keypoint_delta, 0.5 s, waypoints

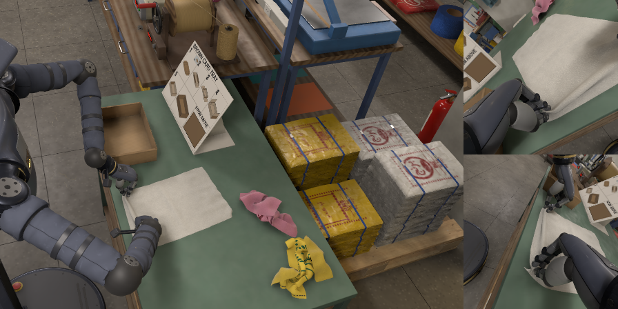R -160 1407 927, -5 100 -2, -19 1 98, 0, tips 11 38 124, 24 47 124, 5 52 127, -10 43 56, -22 42 51. L -238 1408 1130, -5 100 -2, -93 -5 -36, 0, tips 16 -37 124, 27 -48 125, 5 -41 121, -10 -42 56, -22 -42 51. Base. Camera 2270, 8 72 69, 99 -11 0

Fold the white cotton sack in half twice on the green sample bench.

R500501499511499443490500554t504473500i500535501m501531498r500499508l501498508 L498501502448497479553504520t500526500i497465500m501459505r500502508l500502507
